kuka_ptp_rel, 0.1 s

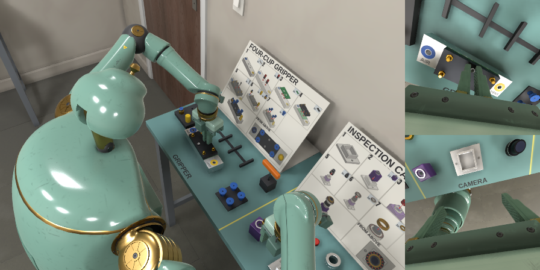R joints 132 78 -105 130 145 -120 93, 375 -333 996, -1 0 -100, 0 -100 0, 110. L joints 122 37 -127 109 -102 73 -122, 485 191 858, 1 -1 -100, 23 -97 1, 9. Torso joints 246. Base. Camera 30 -563 1828, 34 59 -73, 87 -50 0

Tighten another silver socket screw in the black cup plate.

L: PTP_REL {A1 0.31, A2 -0.46, A3 -0.51, A4 -0.42, A5 0.97, A6 -0.11, A7 -13.15}
L: GRIP(0.0)
